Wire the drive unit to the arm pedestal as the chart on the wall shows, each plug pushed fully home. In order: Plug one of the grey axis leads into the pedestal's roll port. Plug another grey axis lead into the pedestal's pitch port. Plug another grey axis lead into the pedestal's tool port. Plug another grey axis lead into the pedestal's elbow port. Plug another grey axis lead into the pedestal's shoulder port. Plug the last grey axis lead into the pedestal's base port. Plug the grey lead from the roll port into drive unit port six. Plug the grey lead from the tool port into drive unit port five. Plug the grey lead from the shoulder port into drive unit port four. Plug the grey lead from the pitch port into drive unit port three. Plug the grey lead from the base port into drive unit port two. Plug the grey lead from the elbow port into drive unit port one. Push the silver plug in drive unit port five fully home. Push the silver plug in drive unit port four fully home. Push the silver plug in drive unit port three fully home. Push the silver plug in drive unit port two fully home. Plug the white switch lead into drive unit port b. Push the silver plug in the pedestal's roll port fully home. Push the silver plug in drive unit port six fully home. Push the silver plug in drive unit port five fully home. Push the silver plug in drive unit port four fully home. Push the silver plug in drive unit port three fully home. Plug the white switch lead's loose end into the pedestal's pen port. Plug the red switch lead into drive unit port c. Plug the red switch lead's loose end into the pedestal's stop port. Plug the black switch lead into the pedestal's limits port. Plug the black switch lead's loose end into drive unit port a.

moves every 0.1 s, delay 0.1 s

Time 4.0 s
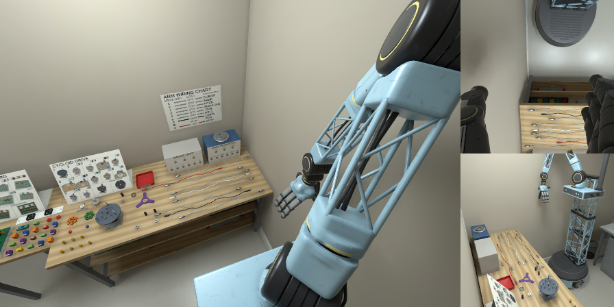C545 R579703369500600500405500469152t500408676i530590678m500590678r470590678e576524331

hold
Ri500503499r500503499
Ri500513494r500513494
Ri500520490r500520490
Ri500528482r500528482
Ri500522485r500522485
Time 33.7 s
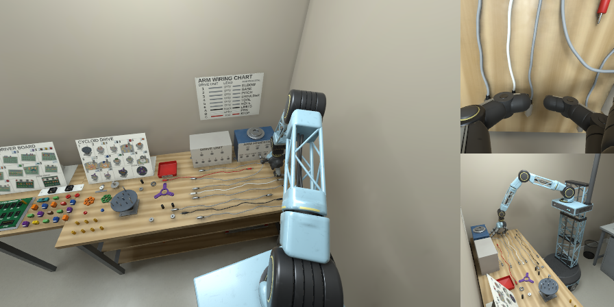C545 R573759461508599507482495598017t500479658i530623659m500519660r470625657e560592393

R502515497500506500500
R502510497
hold
R500500500
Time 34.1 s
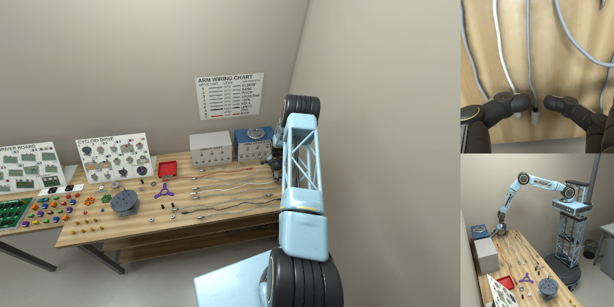C545 R574764460508600505494495600017t500479658i530623659m500519660r470625657e559597394

hold
hold
hold
R500506496500499500500
R501512494
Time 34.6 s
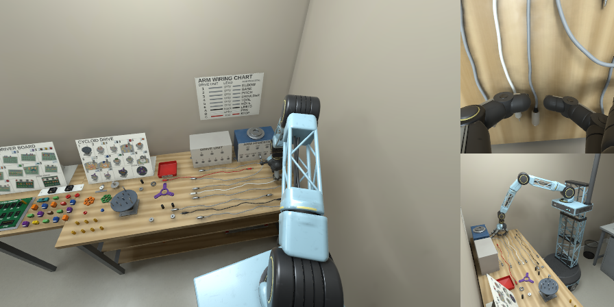C546 R574764460508600505493495600017t500479658i530623659m500519660r470625657e559597394

R505514496500499500500
R509510502
R514507505500499500500
R517504506
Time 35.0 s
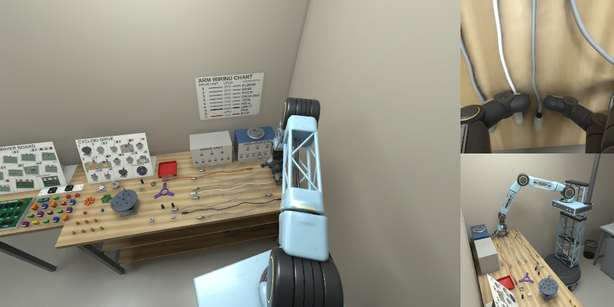C546 R576769459508600505492495600017t500479658i530623659m500519660r470625657e561600395

R516502504
R513501503
R507501501
hold
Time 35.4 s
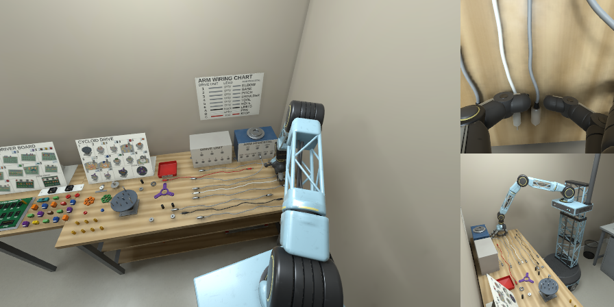C545 R582770461508600505491495600017t500479658i530623659m500519660r470625657e565603395

hold
Rt500501500i500502498m500498500
Rt500505500m500495500
Rm500495500
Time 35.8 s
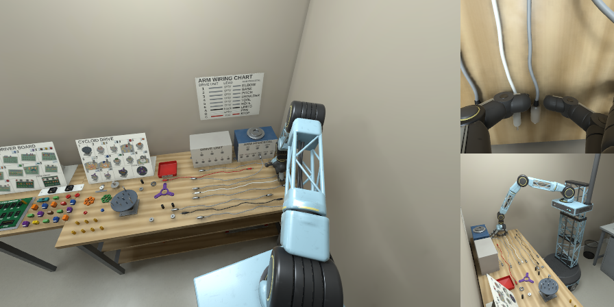C545 R583770461508600505491495600017t500479658i530623659m500519660r470625657e565603395

Rm500495500
Rt500504500m500495500
Rm500495500
Rt500504500m500495500
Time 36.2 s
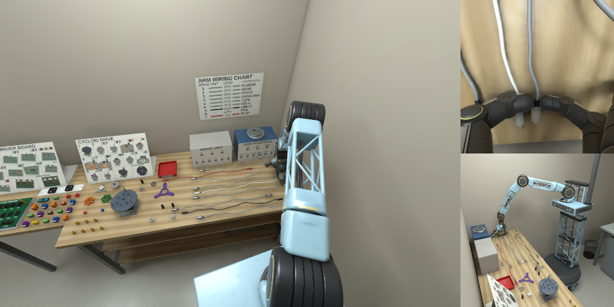C545 R583770461508600505491495600007t500483658i530622660m500513660r470625657e565603395

Rt500504500m500495500
Rt500501500m500495500
Rt500503498i500502498m500494497
Rt500504498i500501499m500494496r500498502
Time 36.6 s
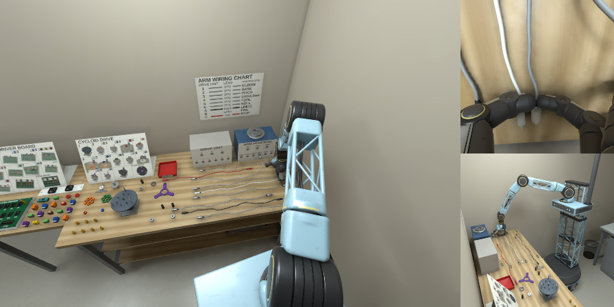C545 R583770461508600505491495600001t500485658i530622660m500509661r470625657e565603395

Ri500500499m500494496r500497502
Ri500500499r500497503
Ri500501499
Ri500502498r500496503
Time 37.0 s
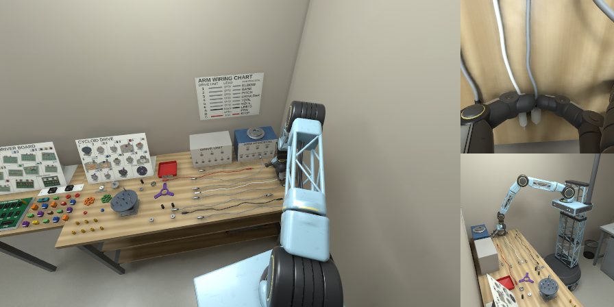C545 R583770461508600505491495600000t500486658i530618663m500508661r470621660e565603395

R500499500r500498502
R500496500
R500492500r500498501
R500488500r500500499
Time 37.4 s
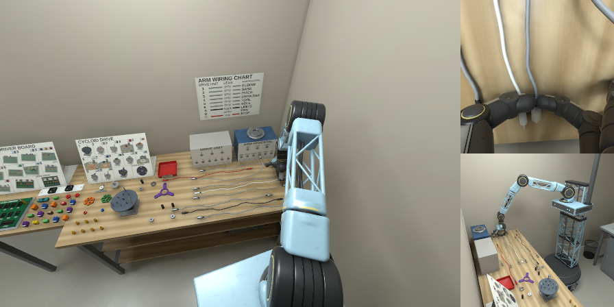C545 R583769461508600505491495600000t500486658i530616665m500508661r470620661e565603395

R501485500
R501484500r500499500
R500490500
hold
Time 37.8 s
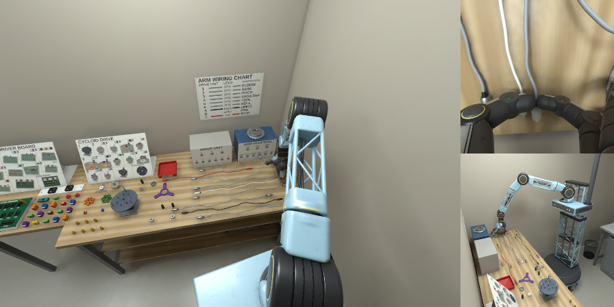C545 R583764461508600506491495599000t500486658i530615665m500508661r470619661e565598393

hold
hold
hold
Ri500506495r500506495
hold
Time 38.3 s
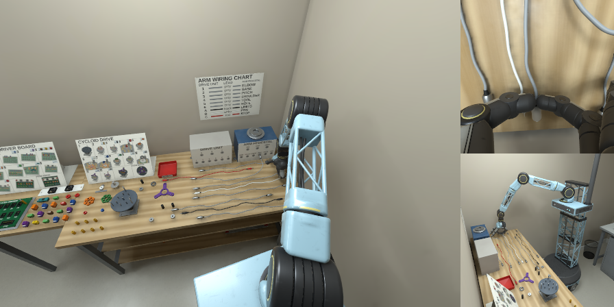C545 R583763461508600505491495600000t500486658i530615665m500508661r470617663e565597393

Ri500506495
Ri500506495r500503498
Ri500506495
Ri500506495r500502499
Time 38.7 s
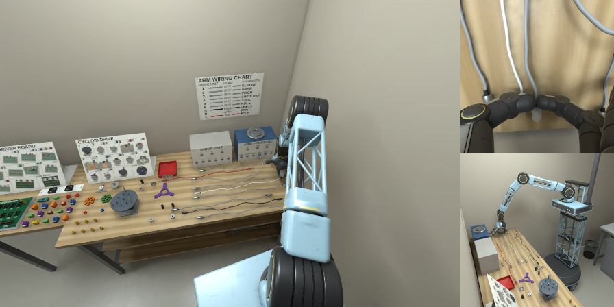C545 R583763461508600505491495600000t500486658i530619662m500508661r470623658e565597393

hold
hold
hold
R498485500
